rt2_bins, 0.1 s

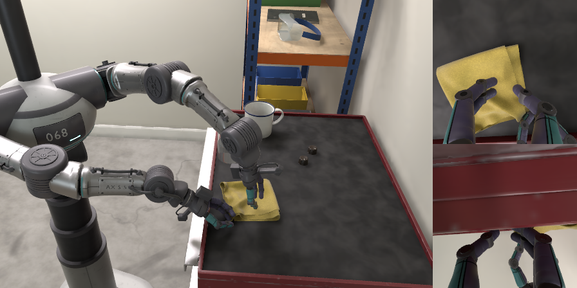R 479 191 975, 58 60 -55, -72 69 0, 12, tips 0 -12 96, 8 11 97, -8 12 97. L 490 261 997, 15 19 -97, 55 -83 -8, 18, tips 0 15 96, 8 -14 97, -8 -14 97. Camera 891 -208 1573, -62 54 -57, 65 76 1

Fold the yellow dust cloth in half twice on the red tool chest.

0 128 128 128 128 128 128 212 128 128 128 128 128 128 128 128 128 130 129 124 130 125 133 199 128 128 128 128 128 128 128 128 128
